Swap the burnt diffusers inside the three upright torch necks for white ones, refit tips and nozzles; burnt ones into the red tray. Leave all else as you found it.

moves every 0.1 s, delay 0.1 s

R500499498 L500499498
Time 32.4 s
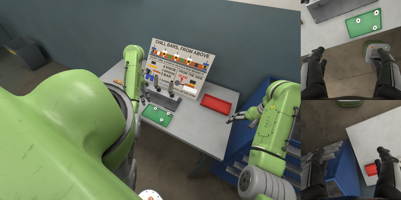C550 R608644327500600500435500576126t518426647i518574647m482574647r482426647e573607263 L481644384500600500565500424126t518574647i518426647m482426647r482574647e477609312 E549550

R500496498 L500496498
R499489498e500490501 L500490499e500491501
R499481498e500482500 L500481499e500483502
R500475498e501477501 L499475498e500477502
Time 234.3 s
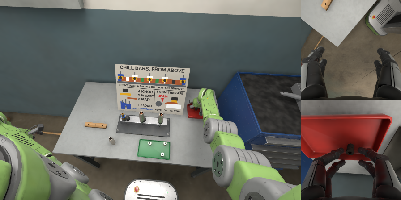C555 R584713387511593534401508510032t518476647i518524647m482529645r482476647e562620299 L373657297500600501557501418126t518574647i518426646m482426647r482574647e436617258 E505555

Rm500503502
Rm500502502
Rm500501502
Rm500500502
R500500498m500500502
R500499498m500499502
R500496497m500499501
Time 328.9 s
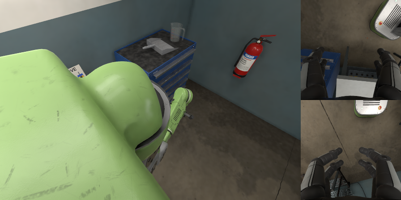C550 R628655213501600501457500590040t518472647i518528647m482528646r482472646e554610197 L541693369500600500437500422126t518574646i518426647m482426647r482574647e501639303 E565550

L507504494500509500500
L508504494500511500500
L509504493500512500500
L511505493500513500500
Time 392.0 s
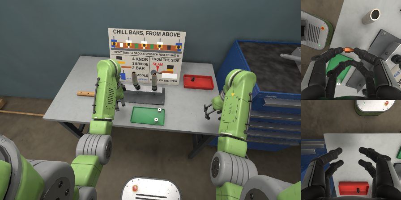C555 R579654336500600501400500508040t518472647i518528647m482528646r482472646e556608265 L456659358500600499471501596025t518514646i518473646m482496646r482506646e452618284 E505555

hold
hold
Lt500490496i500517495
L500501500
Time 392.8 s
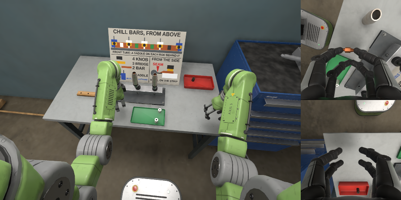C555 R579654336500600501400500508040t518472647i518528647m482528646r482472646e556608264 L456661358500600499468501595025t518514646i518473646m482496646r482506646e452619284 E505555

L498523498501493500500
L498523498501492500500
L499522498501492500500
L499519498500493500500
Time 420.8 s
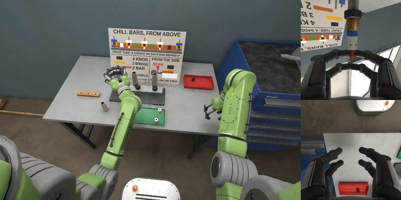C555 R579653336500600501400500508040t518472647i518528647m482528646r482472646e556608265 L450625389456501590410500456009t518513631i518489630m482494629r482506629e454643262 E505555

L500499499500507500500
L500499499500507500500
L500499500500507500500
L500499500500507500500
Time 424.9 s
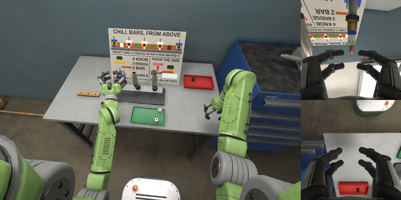C555 R579653336500600501400500508040t518472647i518528647m482528646r482472646e556608265 L451625381492500600400500492030t518523631i518477630m482477630r482523630e449642244 E505555

hold
hold
hold
hold
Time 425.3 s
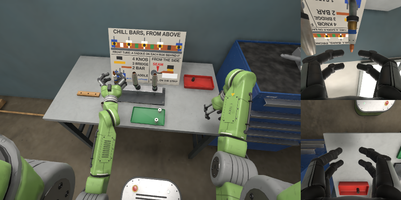C555 R579654336500600501400500508040t518472647i518528647m482528646r482472646e556608265 L451625379492500600400500492030t518523631i518477630m482477630r482523630e449642242 E505555

L499499498499499499500
L500500497498498498500
L500501497498497497500
L501502496498496495500
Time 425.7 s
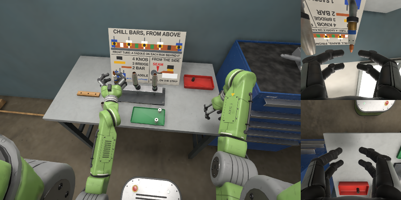C555 R579653336500600501400500508040t518472647i518528647m482528646r482472646e556608265 L451625379490502599401502490030t518523631i518477630m482477630r482523630e449642242 E505555

L501502495497495494500
L501502495496494494500
L501502494496493493500
L501502493496491491500
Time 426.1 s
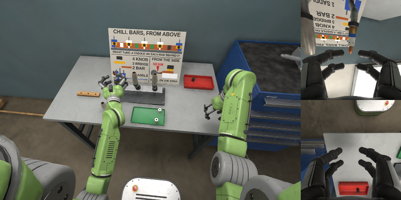C555 R579654336500600501400500508040t518472647i518528647m482528646r482472646e556608265 L451627377482508598402509482030t518523631i518477630m482477630r482523630e449642242 E505555

L501503493495490490500
L501504492494489489500
L501505491493489488500
L502505491492489488500
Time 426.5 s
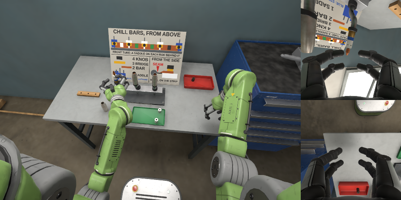C555 R579654336500600501400500508040t518472647i518528647m482528646r482472646e556608265 L452629374470520593409522466030t518523631i518477630m482477630r482523630e449642245 E505555

L502504491492488488500
L502505491493488488500
L502505491493488487500
L502505491492488487500
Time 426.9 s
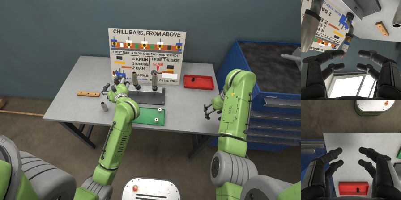C555 R579654336500600501400500508040t518472647i518528647m482528646r482472646e556608265 L452632370460536584421534448030t518523631i518477630m482477630r482523630e450642251 E505555

L501505491492488488500
L501505492493488488500
L501505492493488487500
L500505492492488487500
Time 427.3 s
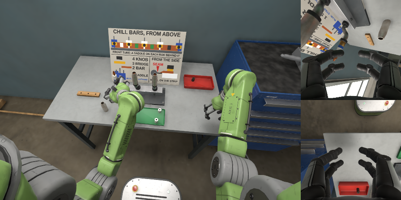C555 R579654336500600501400500508040t518472647i518528647m482528646r482472646e556608265 L453635366454552572439540432030t518523631i518477630m482477630r482523630e454640258 E505555

L500505491492488487500
L500505491493488488500
L500505491493488488500
L501504492492488487500
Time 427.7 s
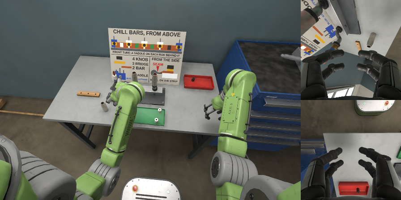C555 R579654336500600501400500508040t518472647i518528647m482528646r482472646e556608265 L453638362454568557461542418030t518523631i518477630m482477630r482523630e457637266 E505555

L501504492492489487500
L500505492493489488500
L500505491493488488500
L500505491492488487500
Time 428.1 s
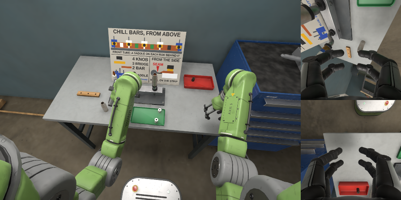C555 R579654336500600501400500508040t518472647i518528647m482528646r482472646e556608265 L453640358459582541483537409030t518523631i518477630m482477630r482523630e458634272 E505555

L500505491493488487500
L499506491493488488500
L499506490493488488500
L500506491493489487500
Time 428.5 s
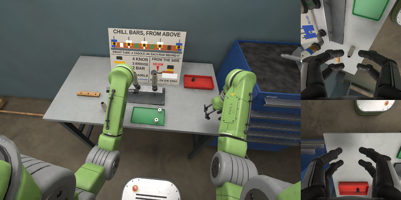C555 R579654336500600501400500508040t518472647i518528647m482528646r482472646e556608265 L454643354470592525507528404030t518523631i518477630m482477630r482523630e457629276 E505555

L500506491493489487500
L500505492493489489500
L500504493494490490500
L500504493495492491500
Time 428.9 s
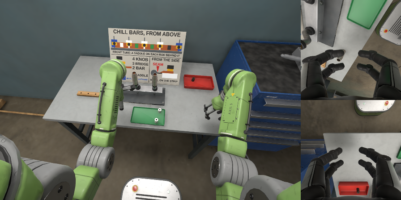C555 R579653336500600501400500508040t518472647i518528647m482528646r482472646e556608265 L454646351484598511527515405030t518523631i518477630m482477630r482523630e454620276 E505555

L500504494496493491500
L499504495496493493500
L499503495497494494500
L500501495498496495500
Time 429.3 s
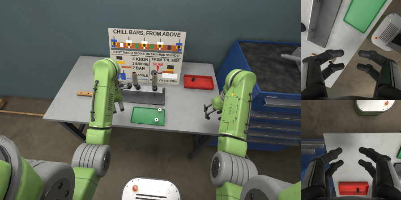C555 R579654336500600501400500508040t518472647i518528647m482528646r482472646e556608265 L454648348495600503539505408030t518523631i518477630m482477630r482523630e452616275 E505555

L500501496498497496500
hold
L499500498499499499500
hold
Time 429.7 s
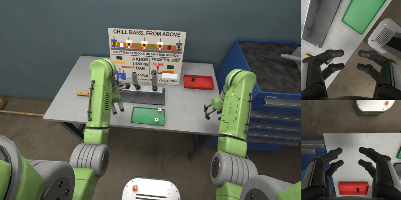C555 R579653336500600501400500508040t518472647i518528647m482528646r482472646e556608265 L455649347500600500542501409030t518523631i518477630m482477630r482523630e451615275 E505555

hold
hold
R500498499 L500498499
R500493499e500494501 L500493499e500492500
R500486499e500487501 L500486499e500485500
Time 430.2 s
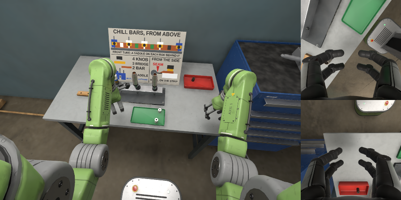C555 R579653336500600501400500508040t518472647i518528647m482528646r482472646e556608265 L455649347500600500543500410030t518523631i518477630m482477630r482523630e451614275 E505555

R500480499e500480501 L500480499e500480500
R499475499e500477501 L500476499e500477500
R499471499e500474501 L500471499e500473501
R500474499e500476501 L500474499e500475501
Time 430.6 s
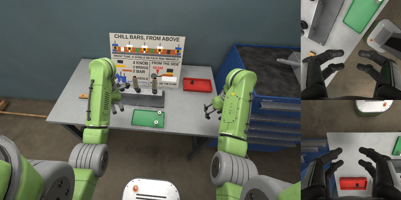C555 R579652336500600501400500508040t518472647i518528647m482528646r482472646e556609265 L455648347500600500543500410030t518523631i518477630m482477630r482523630e451615275 E505555

R500477499e500478501 L499477499e500478501
R500479499e500479501 L499478499e500479500
R500479499e500479501 L500479499e500479500
R500479499e500479501 L500479499e500479500
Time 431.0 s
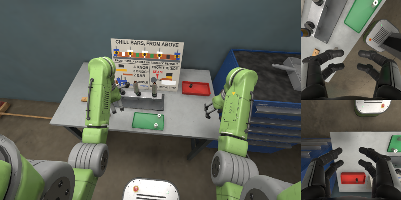C555 R579652336500600501400500508040t518472647i518528647m482528646r482472646e556609265 L455647347500600500543500410030t518523631i518477630m482477630r482523630e451614275 E505555

R500478499e500478501 L500478499e500479501
R499478499e500479501 L500477499e500479501
R499479499e500480500 L500479499e500480501
R500480499e500480500 L499480499e500481500
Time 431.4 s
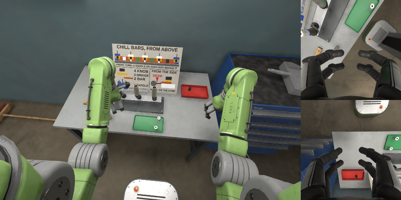C555 R579652336500600501400500508040t518472647i518528647m482528646r482472646e556609265 L455647347500600500543500410030t518523631i518477630m482477630r482523630e451614275 E505555

R500484498e500483500 L499484499e500484500
R500490499e500488500 L500490499e499489500
R500496499
Re500499500 Le499499500
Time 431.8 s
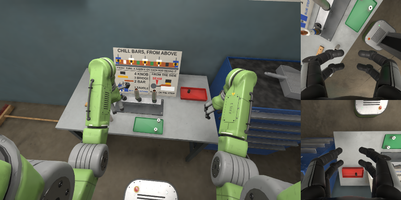C555 R579653336500600501400500508040t518472647i518528647m482528646r482472646e556608265 L455648347500600500543500410030t518523631i518477630m482477630r482523630e451613275 E505555

hold
hold
B502501500
B509503500
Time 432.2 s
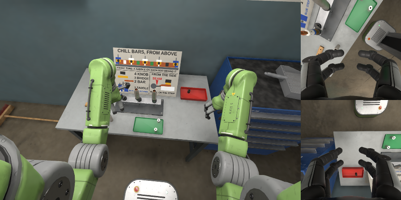C555 R579653336500600501400500508040t518472647i518528647m482528646r482472646e556608264 L455648347500600500543500410030t518523631i518477630m482477630r482523630e451613274 E505555

B521506499
B532510499
B541514499
B546515499
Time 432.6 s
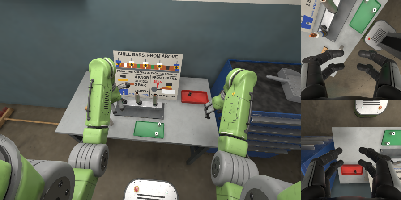C555 R579652337500600502400500508040t518472647i518528647m482528646r482472646e556608265 L454647348500600501543501410030t518523631i518477630m482477630r482523630e451613275 E505555

B547515499
B545515499
B540513499
B531510499
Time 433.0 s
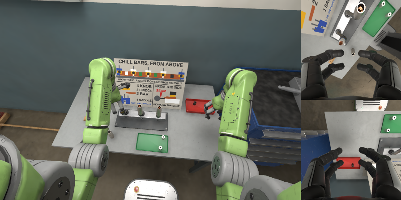C555 R579653335500600501400500508040t518472647i518528647m482528646r482472646e557607260 L455649346500600500543500410030t518523631i518477630m482477630r482523630e452613270 E505555

B520506499
hold
hold
hold
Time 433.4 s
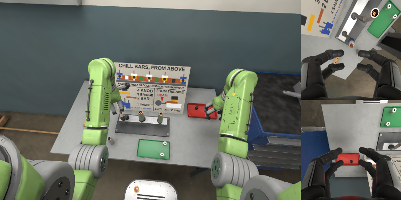C555 R579653334500600501400500508040t518472647i518528647m482528646r482472646e556607262 L455648345500600500543500410030t518523631i518477630m482477630r482523630e452613272 E505555

hold
hold
hold
hold
